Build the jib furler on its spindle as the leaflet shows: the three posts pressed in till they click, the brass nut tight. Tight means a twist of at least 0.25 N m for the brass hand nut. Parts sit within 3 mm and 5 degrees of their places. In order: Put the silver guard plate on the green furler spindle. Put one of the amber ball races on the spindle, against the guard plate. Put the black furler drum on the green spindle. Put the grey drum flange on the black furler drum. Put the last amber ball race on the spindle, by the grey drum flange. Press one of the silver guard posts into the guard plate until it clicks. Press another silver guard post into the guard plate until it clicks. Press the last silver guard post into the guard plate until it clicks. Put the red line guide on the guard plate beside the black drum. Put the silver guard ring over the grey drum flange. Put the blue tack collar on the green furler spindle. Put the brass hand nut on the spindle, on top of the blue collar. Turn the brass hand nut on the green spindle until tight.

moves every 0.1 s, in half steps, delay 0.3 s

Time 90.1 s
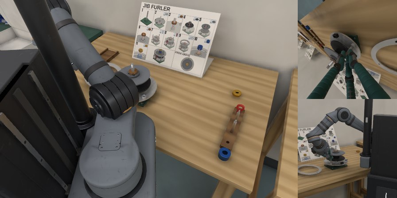C544 R445630420574568498432574499013e424546388

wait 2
R497498500499500499517
R497502500
hold
R497500500
R486486500
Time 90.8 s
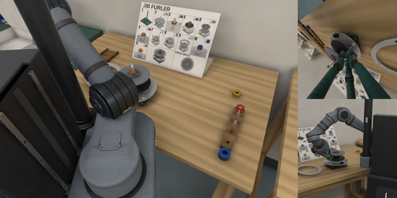C544 R445630420574567497433574499017e424546388

R473470499501502501500
R476446499507510504500
R493432496511520508496
R531442480507534515500
R566462463500544520500
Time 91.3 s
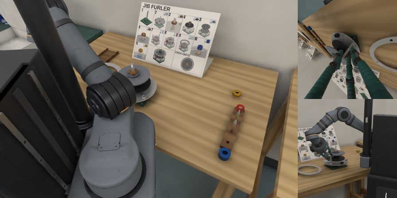C544 R441625420573568497432573501030e423545387

R588484454498548520500
R591500449495546520500
R589508447496542518500
R591508449502542518500
R591508451507540515500
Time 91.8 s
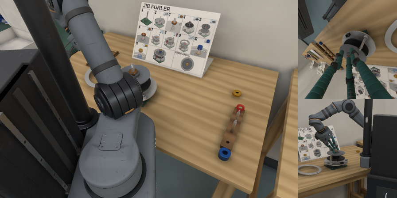C544 R454614412556579476427561529026e440533385

R592506453512540511500
R591506454516538507500
R591506454520536502500
R592506453523534500500
R592506456521534498500e561474425
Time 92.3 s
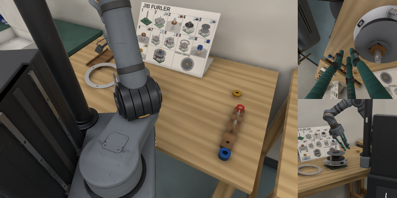C544 R480617398532588464436548560026e469524377

R592506456521536498500
R592506456520536500500
R594506454520536500500
R594506454518536501500
R592506453518536501500
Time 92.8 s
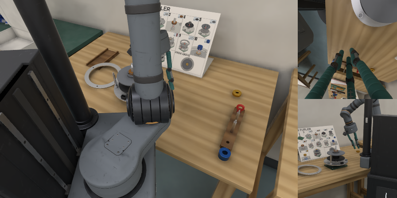C544 R502619387522594473458534584026e489517358

R592506453518538504500
R594506454518538504500
R594506454516536504500
R592506456514538505500
R590506456514536505500
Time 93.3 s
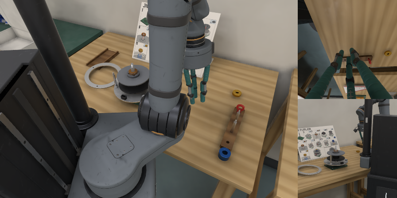C544 R531621373511598486495515599026e502515340

R577506460513530504500
R559504470510524504500
R539502482506516503500
R524502490503510500500
R517502491503508500500
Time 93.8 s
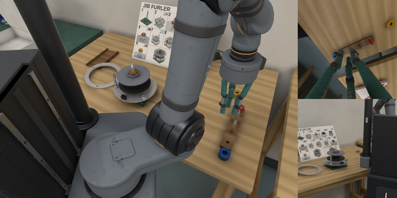C544 R554623362502600497526503596026e515516331

R515500493503508500500
R511500494
hold
R500500500500500500500
hold
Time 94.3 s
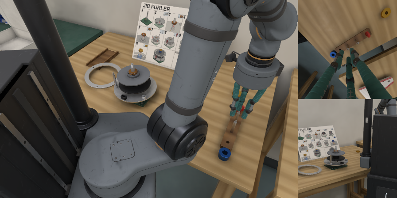C544 R560623359500600500536500593026e521517329

hold
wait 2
R500522500
R500542500
R500546503
R501538501
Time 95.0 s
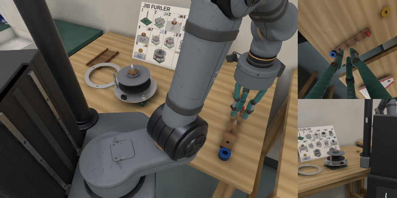C544 R560623359500600500536500593026e521517328

R500522500500500500500
hold
hold
R500500500500500500474
hold
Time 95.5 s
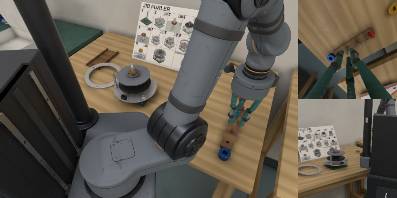C544 R560633359500600500536500593026e526519332

hold
hold
hold
hold
hold
hold
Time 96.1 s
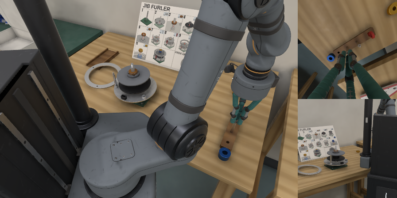C544 R561633359500600500536500593006e526519333

hold
hold
R497480500
R492462506
R468466530500502500500
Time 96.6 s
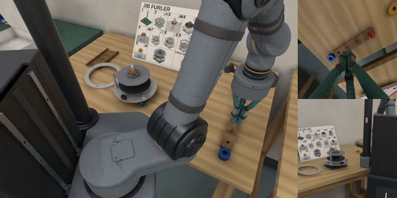C544 R561633359500600500536500593005e526519333

R445478558
R432484571499502501500
R428484572
R428484569501504501500
R428482572
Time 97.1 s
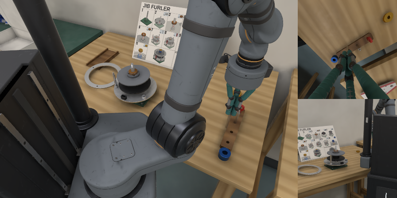C544 R554626365500600500537500593005e519517333

R428482572501502501500
R429484571500502500500
R429484571500504500500
R428484572
R428484572501502501500
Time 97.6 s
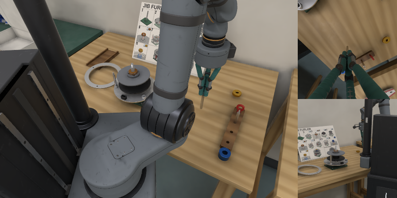C544 R534622385500600500539500592005e509516342

R428484572501504501500
R428482572
R429484571501502501500
R429484571
R429484571501502499500
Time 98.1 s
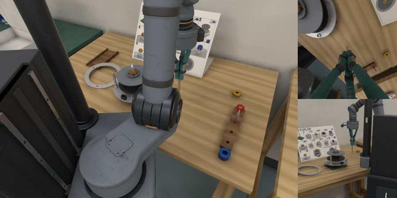C544 R514617405500600499542500591005e500517354

R428484572501504499500
R428484572501504501500
R431486569
R436490564503502500500
R456508543503502500500
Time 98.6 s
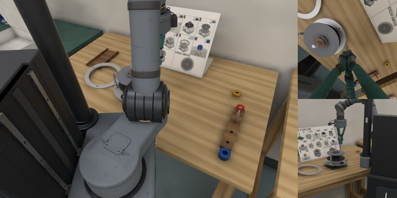C544 R494613424501600499544500590005e490520369

R476526522501502501500
R495522509501502501500
hold
hold
hold
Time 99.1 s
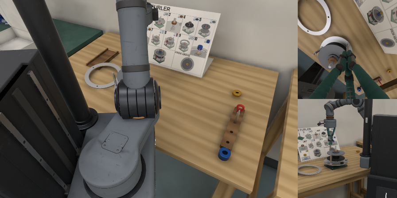C544 R480612438500600499546500589005e482526381

R500500500
hold
hold
R500508500
R501516499
R501520499
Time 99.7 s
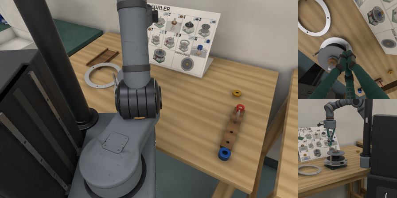C544 R480614438500600500547500588005e482526381

R501518499501500501500
R500516500
R500514500
R500512500
R500512500
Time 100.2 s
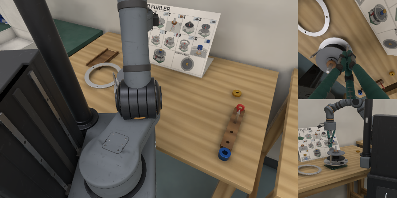C544 R480618438500600500547500588005e482526382

R500514500
R500514500
hold
hold
R500500500
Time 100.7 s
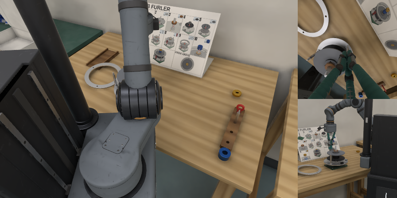C544 R480622438499600501547500588005e482527383

R500496500
R500496500
hold
hold
R501498501500500500516
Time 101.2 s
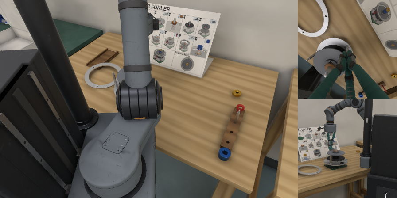C544 R480622438499600500547500588005e482527383

R501500501
hold
R499498499
R499480499500496500500
R503460497500488500504
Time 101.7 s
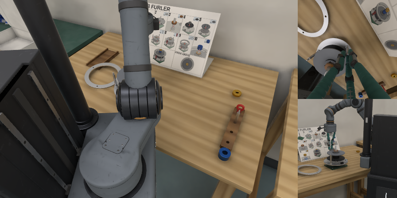C544 R480622438499600501547500588018e482527383

R521458484500470500500
R542468468500452500500
R561488451499442499500
R574502440499440499500
R578510436500440500500
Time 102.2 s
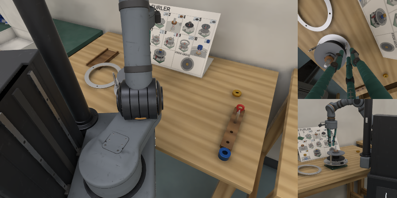C544 R483614436499600501531499595026e484525379

R579510437500440500500
R581510436499440499500
R579510435499440499500
R579510435499440499500
R581508436499440499500
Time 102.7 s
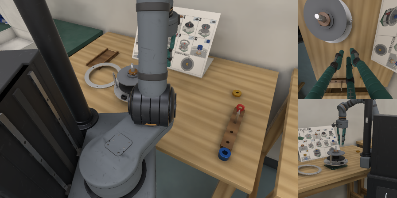C544 R502615421499600501480499598026e495520366

R579510437499440499500
R579510437499440499500
R581510436499440499500
R581510436499440499500
R581510436499440499500
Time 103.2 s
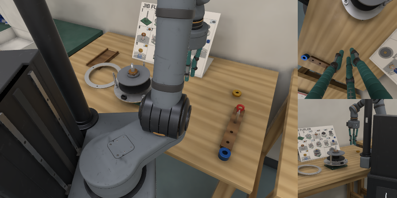C544 R526618402500600501426499567026e507519352

R581510436499438499500
R581510436499438499500
R578510436499440499500
R571508440499446499500
R561506451500454497500
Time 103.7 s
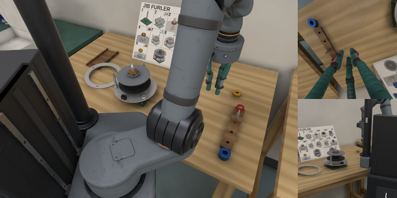C544 R548621384499600501401499515026e518519342

R543506467500468497500
R526504481499480499500
R518502487499486499500
R514502488499488499500
R508500491
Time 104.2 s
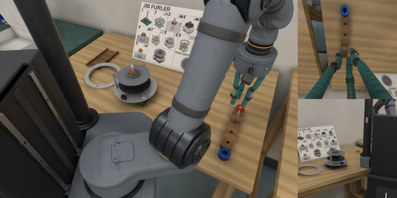C544 R565623371500600501404500473026e528521334

hold
hold
hold
hold
hold
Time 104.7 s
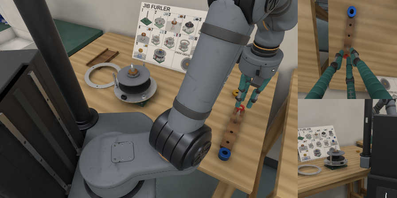C544 R567623369500600500406500467026e529522333

hold
R499522501
R499542501501500501500
R500546500
R500538500
R500522500
R500506500
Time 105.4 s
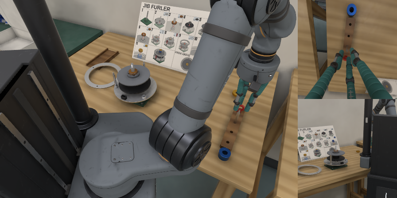C544 R567629370499600500406500467026e531523335

hold
R500500500500500500474
hold
hold
hold
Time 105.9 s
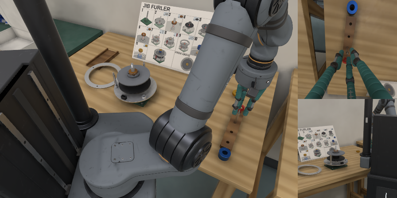C544 R567633370500600500406500467026e533524336

hold
hold
hold
hold
hold
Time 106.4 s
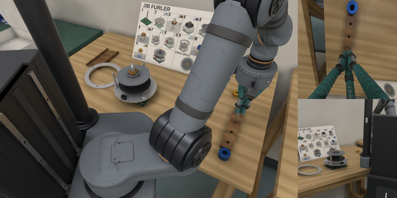C544 R567633370499600500406500467005e533525336

hold
R497480500
R489462503
R457464517500498500500
R424474530
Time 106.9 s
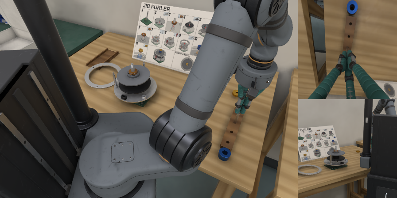C544 R567633370499600500406500467005e533525336

R407480536
R403480535
R402478533
R403478535500498503500
R403480537
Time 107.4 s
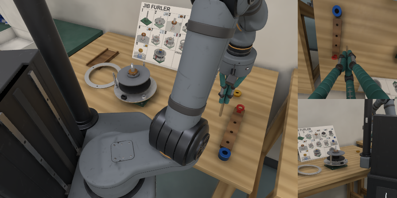C544 R550624376500600500406501466005e522519335

R402480536
R400480535499498501500
R402480536
R403480537
R405478536
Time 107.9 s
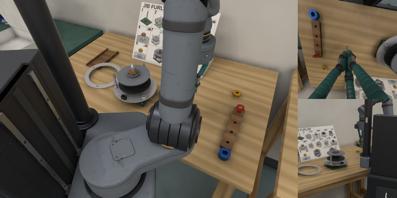C544 R523618385500600500406500465005e509516335

R403478535501498501500
R403480535
R405482536
R412486532500498503500
R438506521
